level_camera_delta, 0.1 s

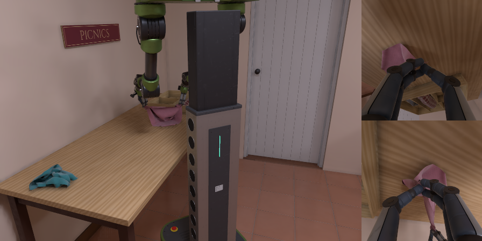R -19 586 2000, -24 97 -3, 10 -1 -99, 0, tips 0 -6 143, 12 6 145, -12 6 145. L -294 573 1943, 14 97 21, -64 -8 77, 0, tips 0 6 144, 12 -4 147, -12 0 145. Base. Camera 726, -1 34 94, 100 3 0

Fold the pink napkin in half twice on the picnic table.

R501502503500500500500t500510495i500492496m500492497 L501502503500500500500t500488494i500513494m500506496
